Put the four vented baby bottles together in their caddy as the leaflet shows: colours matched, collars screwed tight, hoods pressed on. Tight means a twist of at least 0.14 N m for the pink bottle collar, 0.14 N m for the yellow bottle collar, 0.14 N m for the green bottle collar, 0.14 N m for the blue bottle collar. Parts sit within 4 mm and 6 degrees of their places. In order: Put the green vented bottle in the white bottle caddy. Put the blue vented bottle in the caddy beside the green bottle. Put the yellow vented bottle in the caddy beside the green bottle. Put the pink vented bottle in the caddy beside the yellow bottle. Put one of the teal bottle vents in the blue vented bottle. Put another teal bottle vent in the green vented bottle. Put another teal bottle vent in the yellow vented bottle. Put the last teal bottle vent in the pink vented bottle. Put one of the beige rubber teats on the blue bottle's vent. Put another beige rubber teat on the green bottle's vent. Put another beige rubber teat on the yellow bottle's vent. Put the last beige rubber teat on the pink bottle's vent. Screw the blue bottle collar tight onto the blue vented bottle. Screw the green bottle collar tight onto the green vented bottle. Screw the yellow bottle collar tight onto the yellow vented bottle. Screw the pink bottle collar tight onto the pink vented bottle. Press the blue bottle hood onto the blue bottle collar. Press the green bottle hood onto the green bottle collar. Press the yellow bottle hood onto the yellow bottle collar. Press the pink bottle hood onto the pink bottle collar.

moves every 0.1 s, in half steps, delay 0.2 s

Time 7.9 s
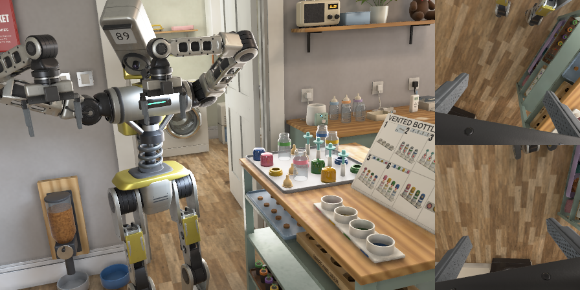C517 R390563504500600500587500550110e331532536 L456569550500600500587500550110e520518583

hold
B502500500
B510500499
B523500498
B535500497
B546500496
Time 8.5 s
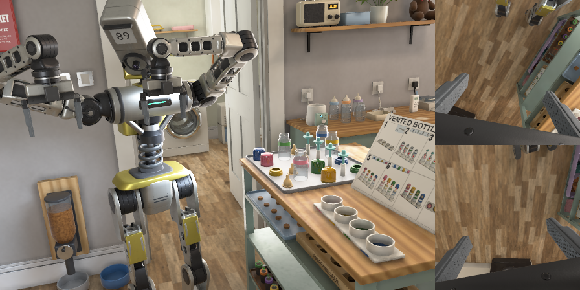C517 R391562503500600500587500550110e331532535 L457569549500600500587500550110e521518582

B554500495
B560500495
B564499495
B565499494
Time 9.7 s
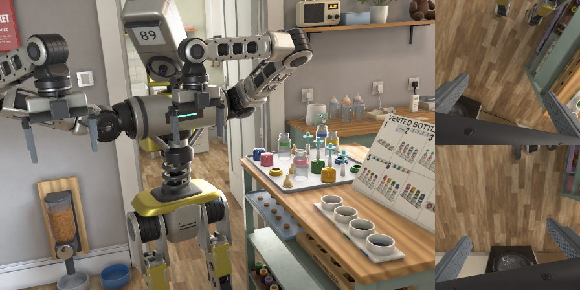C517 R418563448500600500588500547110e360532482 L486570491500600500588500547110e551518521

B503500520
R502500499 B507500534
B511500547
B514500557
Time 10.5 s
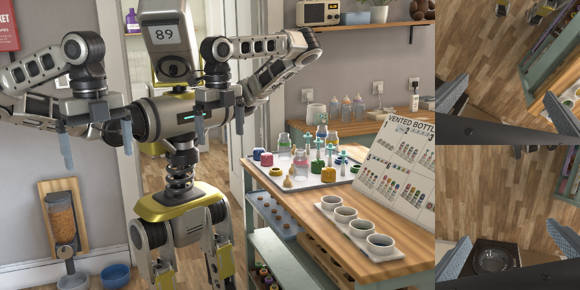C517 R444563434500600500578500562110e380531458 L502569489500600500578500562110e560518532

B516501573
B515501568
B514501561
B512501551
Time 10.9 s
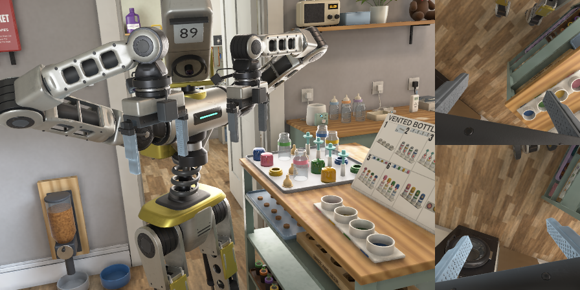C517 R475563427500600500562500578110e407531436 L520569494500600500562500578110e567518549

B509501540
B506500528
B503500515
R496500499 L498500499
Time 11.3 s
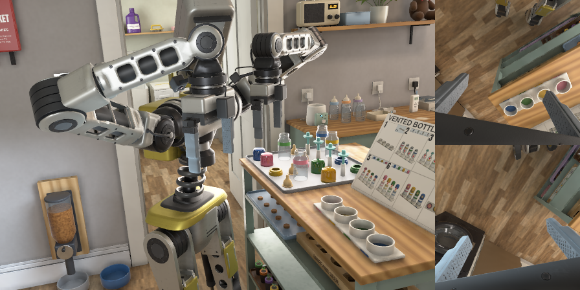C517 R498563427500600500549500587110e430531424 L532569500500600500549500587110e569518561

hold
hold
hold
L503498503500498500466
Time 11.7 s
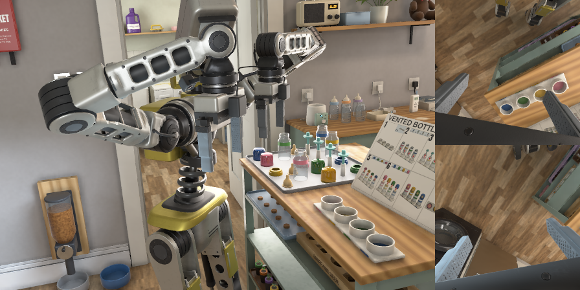C517 R501563427500600500547500588110e433532423 L533569501500600500547500588110e569518563

L512490520500494500500
L521482540500486500500
L537494566500476500500
L551512586500470500500
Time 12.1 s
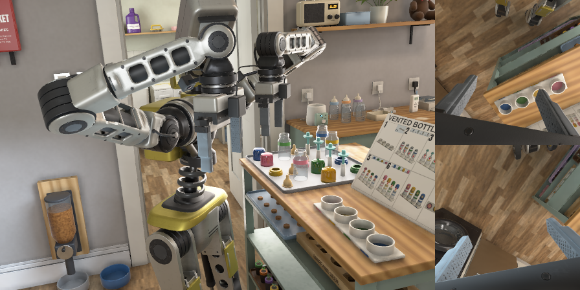C517 R501563427500600500547500588110e433532423 L534569502500600500545500589076e570518565

L554522591500468500500e519518607
L552522591500466500500e512520609
L549522594502466499500e506528610
L550524598502466499500e498538613
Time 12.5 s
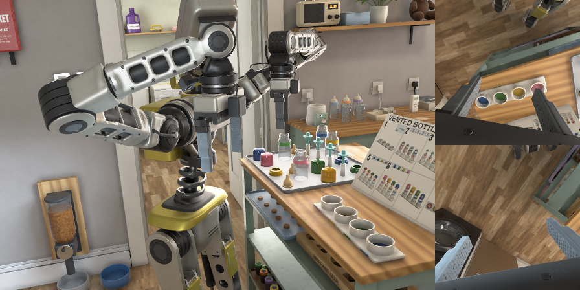C517 R501563427500600500547500588110e433532423 L544570519500600499526501597076e574520584

L552524598502466499500e490546613
L551522596500466500500e480552609
L551522594502466499500e473554603
L553522593502466499500e465560599
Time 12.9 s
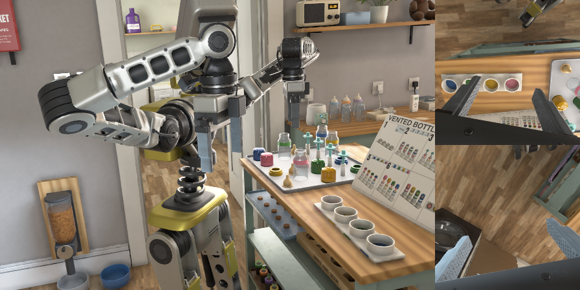C517 R501563427500600500547500588110e433532423 L555575540500600499500501600076e574529609

L551520596502466499500e457564593
L548516599502466499500e451566584
L542516600502464499500e444566576
L539516601502464499500
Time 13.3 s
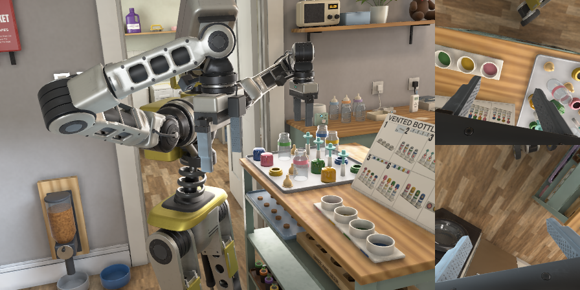C517 R501563427500600500547500588110e433532423 L566580560500600499475501597076e567542631

L529518604502464499500
L520520600502466499500
L513516577502474499500
Re500502500 L509510554502482499500e458522522
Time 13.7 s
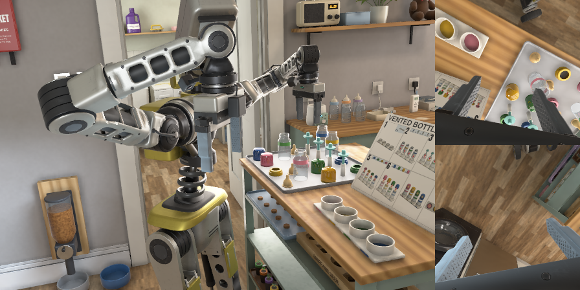C517 R501563427500600500547500588110e433532423 L573583582500600499450501587076e553557646

L507508542502486499500e466508518
L507508540502488499500e467506515
L505508540500488500500e466510513
L501514558500482500500e447510519
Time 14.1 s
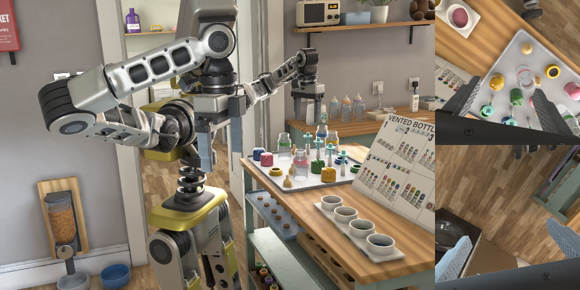C517 R501563427500600500547500588110e433532423 L575587595500600500437500577076e543563652

L501520585500472500500e418504525
L495522603500466500500e401492523
L488520607500466500500e393476519
L485518604502466499500e398462507
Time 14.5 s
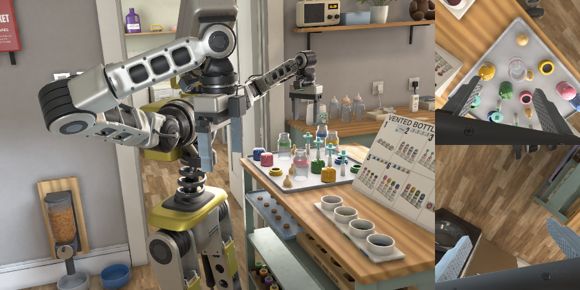C517 R501563427500600500547500588110e433532423 L576589606500600500429500570076e531565656

L486518599502466499500e409452500
L484518600502466499500e419448493
L483518604502466499500
L486520608502466499500
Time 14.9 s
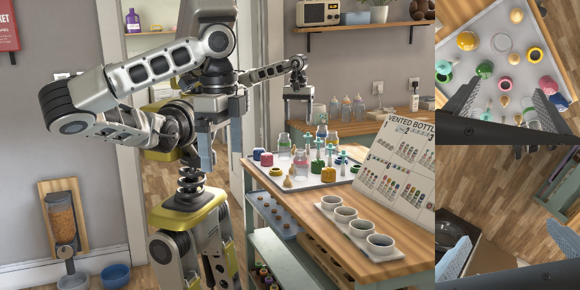C517 R501563427500600500547500588110e433532423 L573594631500600500411500546076e509558658

L491520608499466498500
L489522609500466500500
L484524608500466500500
L485536595502468499500e498510501
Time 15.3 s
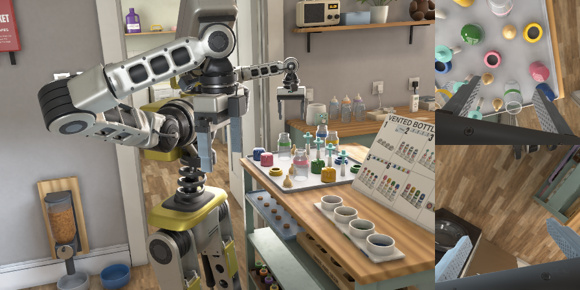C517 R501563427500600500547500588110e433532423 L570598654500600500403500522076e499553656

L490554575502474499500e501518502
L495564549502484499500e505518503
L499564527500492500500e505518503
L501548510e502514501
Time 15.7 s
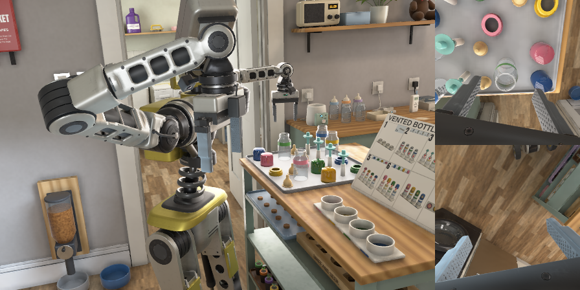C517 R501563427500600500547500588110e433532423 L567604673500600500400500501076e497555656

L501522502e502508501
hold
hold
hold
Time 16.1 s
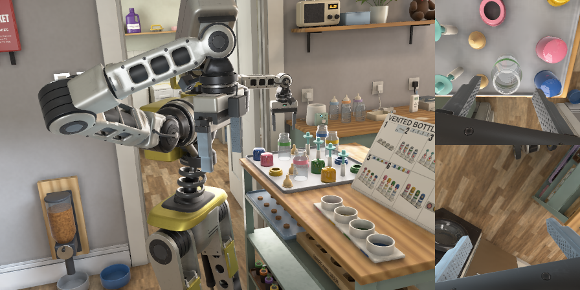C517 R501563427500600500547500588110e433532423 L567616679500600500400500496076e498558657

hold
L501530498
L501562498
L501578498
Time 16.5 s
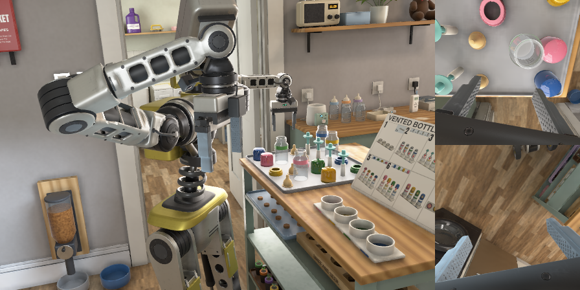C517 R501563427500600500547500588110e433532423 L567616678500600500400500496076e498558657

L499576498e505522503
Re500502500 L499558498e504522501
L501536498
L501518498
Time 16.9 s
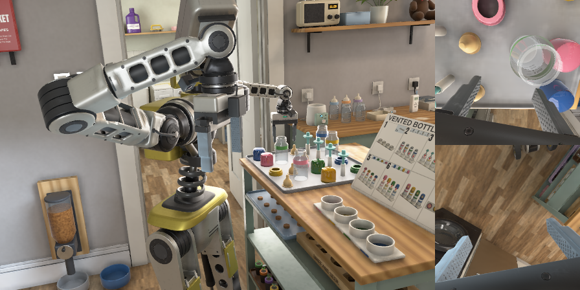C517 R501563427500600500547500588110e433532423 L567631678500600500400500496076e499561657

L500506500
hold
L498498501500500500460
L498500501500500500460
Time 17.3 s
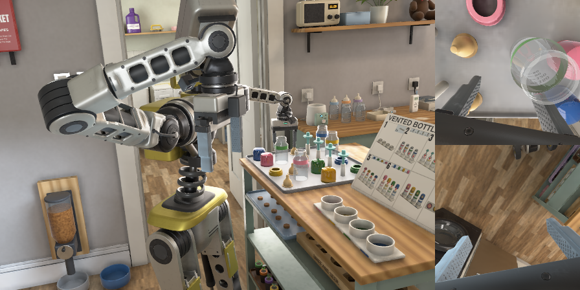C517 R501563427500600500547500588110e433532423 L567636678500600500400500496076e500563657

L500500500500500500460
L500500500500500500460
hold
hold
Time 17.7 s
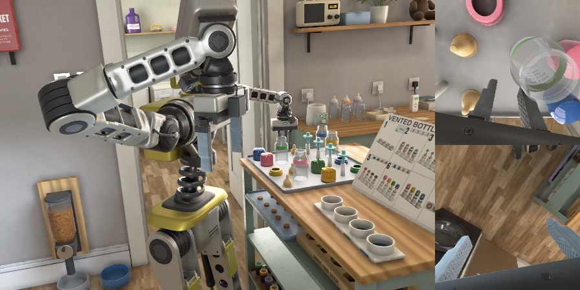C517 R501563427500600500547500588110e433532423 L567636678500600500400500496032e500563657

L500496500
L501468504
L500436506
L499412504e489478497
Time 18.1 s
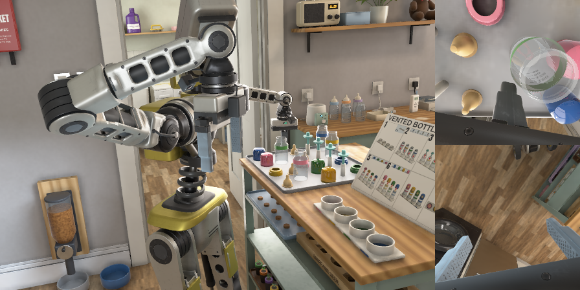C517 R501563427500600500547500588110e433532423 L567635678500600500400500496000e500563657

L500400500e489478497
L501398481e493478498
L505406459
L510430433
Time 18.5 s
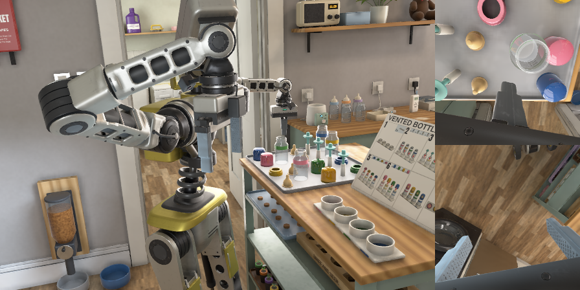C517 R501563427500600500547500588110e433532423 L567618679501600500400501496000e498558657

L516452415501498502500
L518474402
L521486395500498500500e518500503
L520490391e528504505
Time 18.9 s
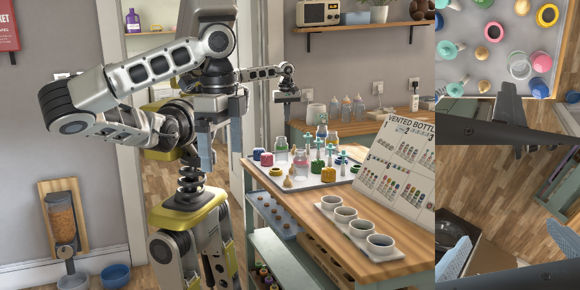C517 R501563427500600500547500588110e433532423 L568603668500600500400500496000e498553656

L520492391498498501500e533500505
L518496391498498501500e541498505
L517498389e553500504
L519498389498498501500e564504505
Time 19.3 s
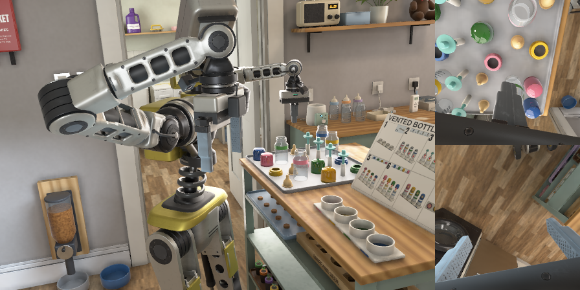C517 R501563427500600500547500588110e433532423 L573599643500600501400500494000e503553657

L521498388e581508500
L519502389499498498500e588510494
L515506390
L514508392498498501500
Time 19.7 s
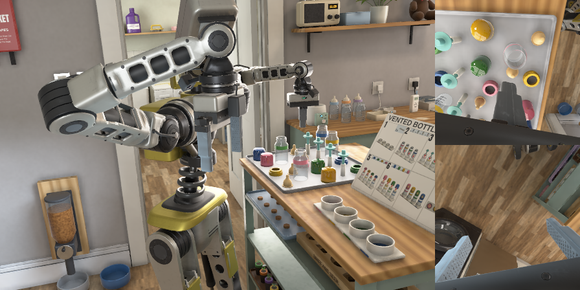C517 R501562427500600500547500588110e433532423 L577599619500600500400500493000e517554658

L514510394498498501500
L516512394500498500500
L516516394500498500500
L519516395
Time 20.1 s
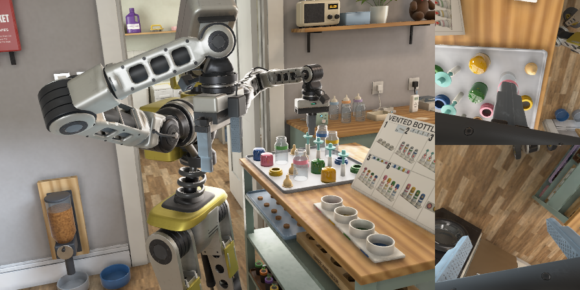C517 R501563427500600500547500588110e433532423 L580600595500600501400500491000e539557653

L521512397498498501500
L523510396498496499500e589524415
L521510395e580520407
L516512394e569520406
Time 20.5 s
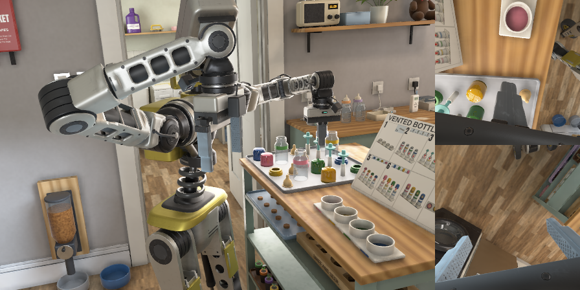C517 R501563427500600500547500588110e433532423 L584603572500600501400500490000e562565639

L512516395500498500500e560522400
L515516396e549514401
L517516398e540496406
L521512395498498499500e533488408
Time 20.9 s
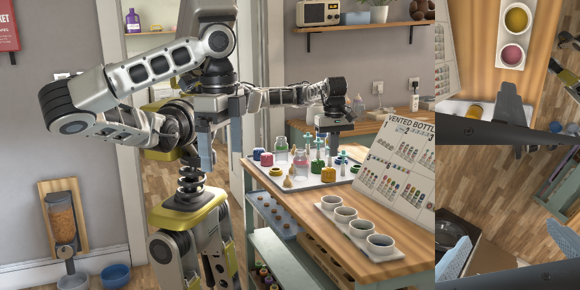C517 R501562427500600500547500588110e433532423 L588606549500600501401500488000e578569618

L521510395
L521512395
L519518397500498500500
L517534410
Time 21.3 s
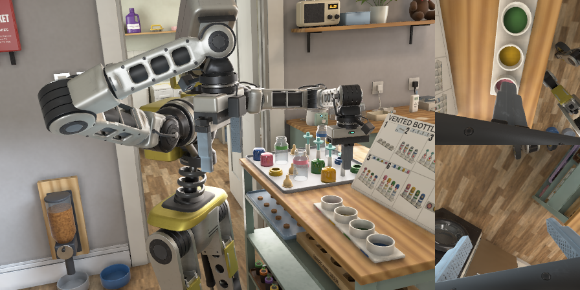C517 R501563427500600500547500588110e433532423 L592609527500600501401500487000e585568597

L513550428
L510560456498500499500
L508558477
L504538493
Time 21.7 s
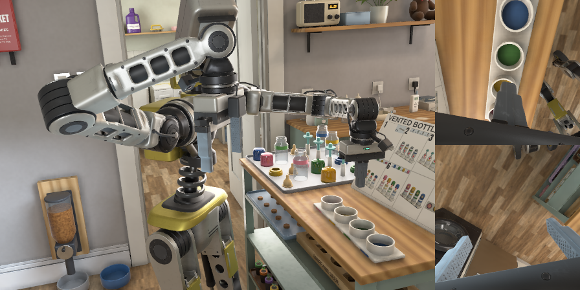C517 R501563427500600500547500588110e433532423 L595615509500600501401500486000e586571577

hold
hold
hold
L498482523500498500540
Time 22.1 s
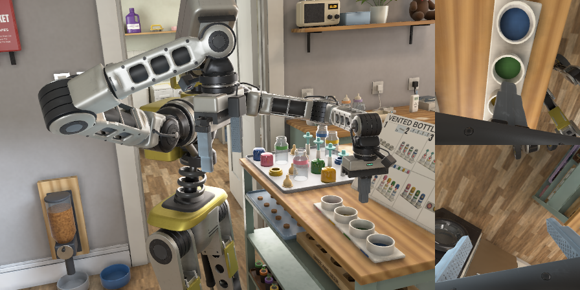C517 R501563427500600500547500588110e433532423 L596624504500600500401500486000e585574575

L497466549500496500540
L497470578500492500540
L497484601500490500536
L493496610501490502500
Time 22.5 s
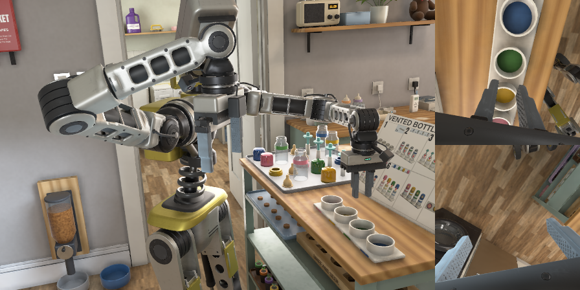C517 R501563427500600500547500588110e433532423 L595620509500600500401500484040e586573580

L491498608501490502500
L491498608500490500500
L493498608500490500500
L495498609502490501500
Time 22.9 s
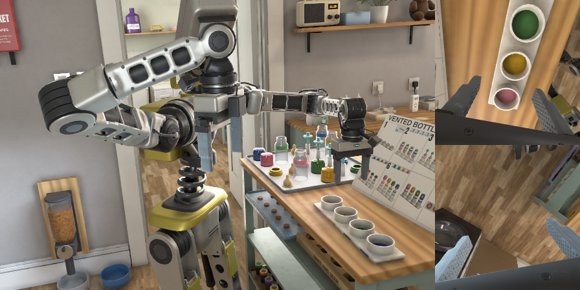C517 R501563427500600500547500588110e433532423 L594618528500600500402500478076e584572602

L496498611502490501500
L493494610501490502500
L489492611501490502500
L486494614500490500500
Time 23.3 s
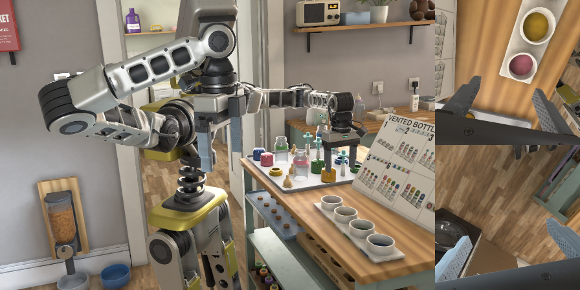C517 R501563427500600500547500588110e433532423 L593618555501600500405501470076e574570624

L485496612500490500500
L481494611502490501500
L480492607502490501500
L475494604500490500500
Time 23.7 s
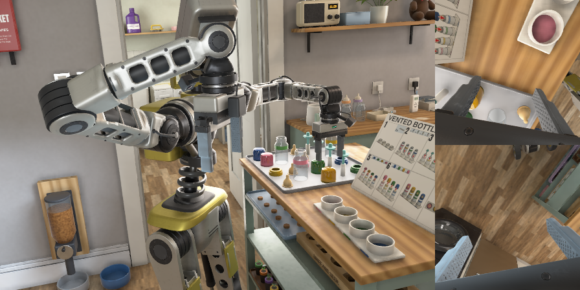C517 R501563427500600500547500588110e433532423 L590616579500600500407500462076e557564643

L471498604500490500500e399470539
L468496600500490500500
L469492596500490500500
L469496598501490502500
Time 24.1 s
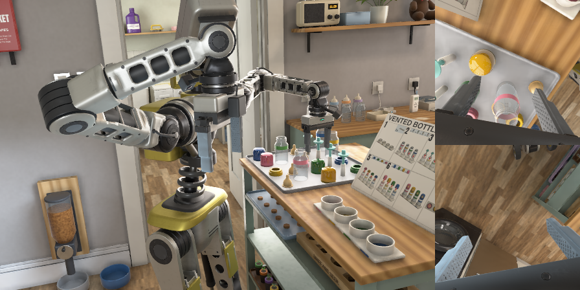C517 R501563427500600500547500588110e433532423 L585615602500600500410500456076e535556654

L468500602501490502500
L465496605502490499500e413484499
L461492606502490499500e418494496
L458492603500490500500
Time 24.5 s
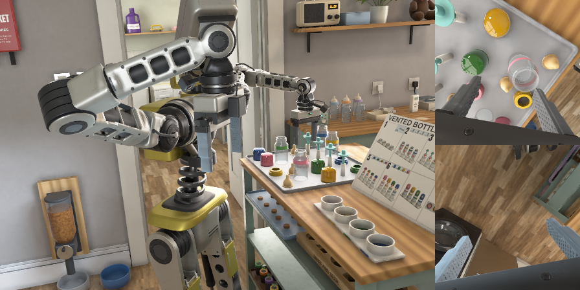C517 R501563427500600500547500588110e433532423 L579614621500600500413500450076e515550657

L457494601500490500500
L458494603502490499500
L462494602502490499500
L472508580501492502500e478508496
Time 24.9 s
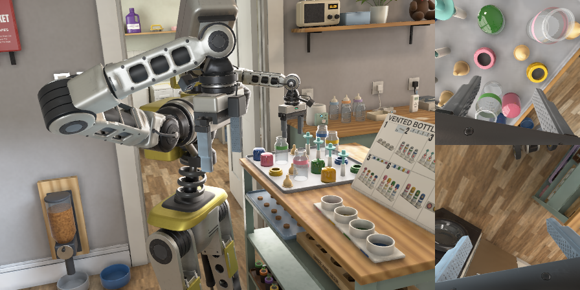C517 R501563427500600500547500588110e433532423 L569613646500600500418500443076e498549656

L482522555
L493520527
L498508507502498499500
L499500498
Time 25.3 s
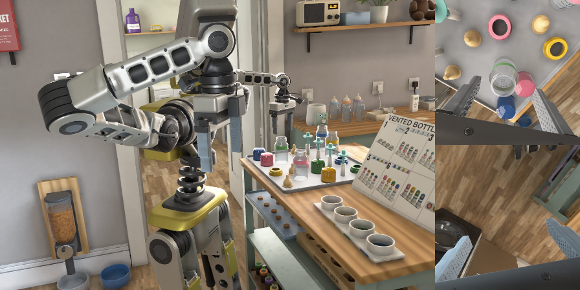C517 R501563427500600500547500588110e433532423 L563615664500600500421500439076e492550654

hold
L501504502
L500528506
L498556509
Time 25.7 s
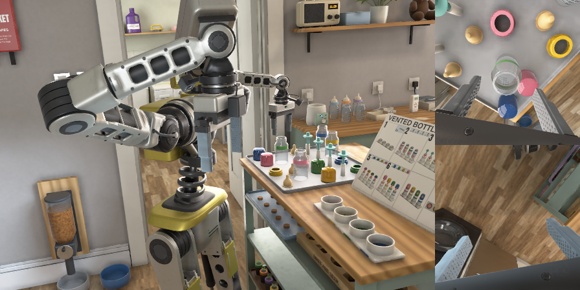C517 R501563427500600500547500588110e433532423 L562615665500600500422500438076e492550654

L498572509
L499574504e514524506
L499560498e512520505
L499542496e505514503
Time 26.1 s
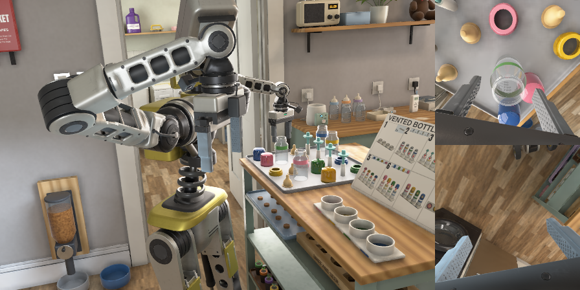C517 R501563427500600500547500588110e433532423 L562626666500600500422500438076e494552655

L499520498
L500506500
hold
L500500500500500500460
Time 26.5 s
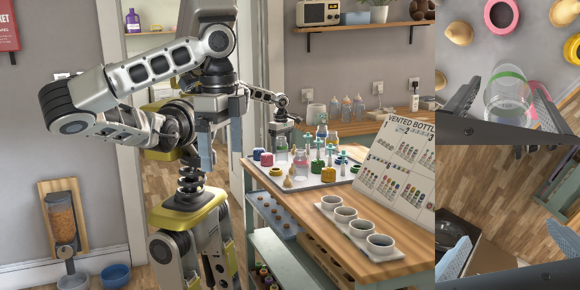C517 R501562427500600500547500588110e433532423 L562635666500600500422500438076e495555656

L500500500500500500460
L500500500500500500460
L500500500500500500490
L500494500500500500490
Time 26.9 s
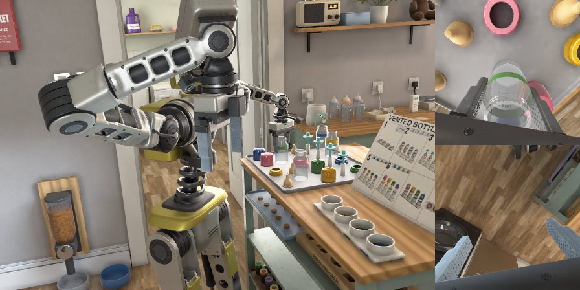C517 R501563427500600500547500588110e433532423 L562635666500600500422500438057e495555656

L501468502500500500490
L501438502
L496414499e479476491
L495404497e479478491
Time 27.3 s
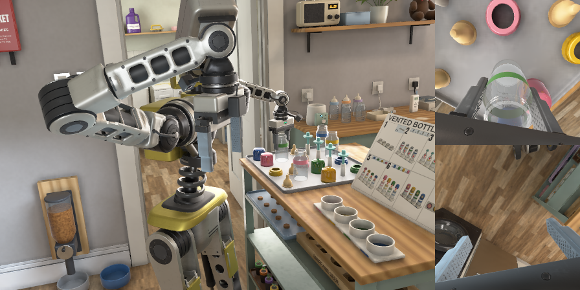C517 R501563427500600500547500588110e433532423 L562631666500600500422500438057e495554656

L508404485e495478495
L526412468498502501500
L544436442498506501500
L558464424500510500500
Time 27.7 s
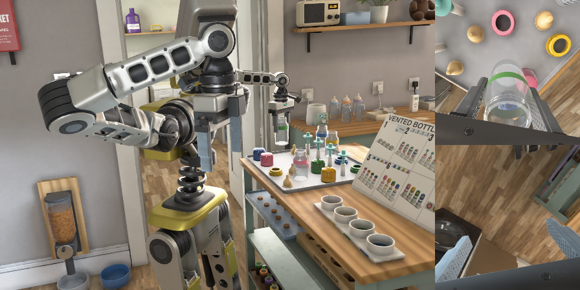C517 R501562427500600500547500588110e433532423 L563611664500600500422501438057e491549654

L564490416500512500500
L566508415500510500500e576512512
L561514413500510500500
L556512410500510500500
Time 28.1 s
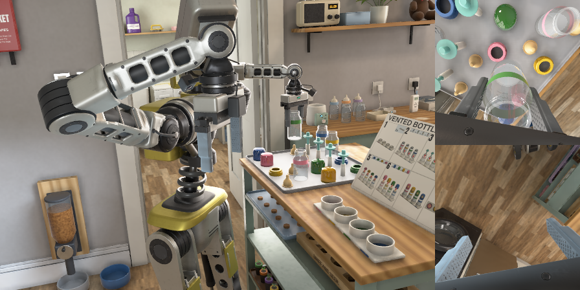C517 R501563427500600500547500588110e433532423 L575604648500600500417500444057e502546656

L551512407500510500500
L548512404499510498500
L541510401498510499500
L535510401498508501500
